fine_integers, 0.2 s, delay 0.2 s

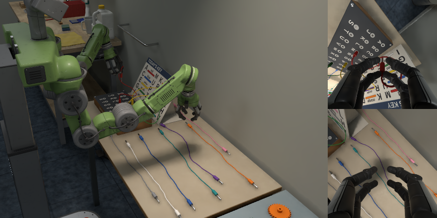R 606 -196 206, 22 25 -94, 75 -66 0, 21, tips 18 -18 147, 18 19 146, -18 18 147, -18 -19 146. L 508 454 189, 26 -27 -93, 70 71 -1, 11, tips 18 14 147, 18 -12 148, -18 -9 146, -18 9 147. Base. Camera -167 -1425 1051, 40 77 -49, 89 -46 1
60641,-19559,20636,-27055,-12204,-4643,2082,1842,-1825,14661,1842,1857,14624,-1842,1847,14674,-1842,-1887,14648,50785,45449,18947,10595,25722,-2120,1069,1842,1437,14700,1842,-1232,14772,-1842,-885,14632,-1842,903,14653,0,0,0

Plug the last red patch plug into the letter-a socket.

60628,-19538,20655,-27044,-12197,-4648,2089,1842,-1817,14658,1842,1863,14619,-1842,1912,14687,-1842,-1966,14649,50723,45461,19383,10452,25344,-2323,1070,1842,1504,14728,1842,-1243,14768,-1842,320,14117,-1842,-126,14231,10,6,2
